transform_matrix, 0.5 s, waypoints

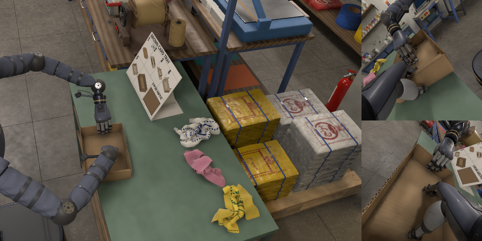R 521 -56 855, 1 3 -100, 22 98 3, 96, tips 14 -12 122, 21 106 124, 3 107 125, -13 107 122, -28 105 102. L 539 146 859, -2 -20 -98, 10 97 -20, 6, tips 16 -45 123, 21 -65 125, 5 -66 124, -12 -66 120, -27 -68 109. Base. Camera 313 -1116 2270, 33 62 -72, 93 -36 11
right matrix: -0.976 0.218 0.008 0.521 0.218 0.975 0.032 -0.056 -0.001 0.033 -0.999 0.855; gripper: 0.096; thumb: 0.014 -0.012 0.122; index: 0.021 0.106 0.124; middle: 0.003 0.107 0.125; ring: -0.013 0.107 0.122; little: -0.028 0.105 0.102
left matrix: -0.995 0.099 -0.022 0.539 0.102 0.974 -0.203 0.146 0.002 -0.204 -0.979 0.859; gripper: 0.006; thumb: 0.016 -0.045 0.123; index: 0.021 -0.065 0.125; middle: 0.005 -0.066 0.124; ring: -0.012 -0.066 0.120; little: -0.027 -0.068 0.109
base: 0.000 0.000 0.000

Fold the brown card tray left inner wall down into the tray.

right matrix: -0.976 0.219 -0.008 0.539 0.219 0.976 0.021 -0.039 0.012 0.019 -1.000 0.917; thumb: 0.015 -0.011 0.123; middle: 0.004 0.107 0.125
left matrix: -0.995 0.098 -0.024 0.540 0.101 0.972 -0.210 0.143 0.002 -0.212 -0.977 0.856; gripper: 0.000; thumb: 0.017 -0.057 0.118; index: 0.021 -0.060 0.123; middle: 0.005 -0.065 0.123; ring: -0.012 -0.062 0.118; little: -0.028 -0.068 0.109
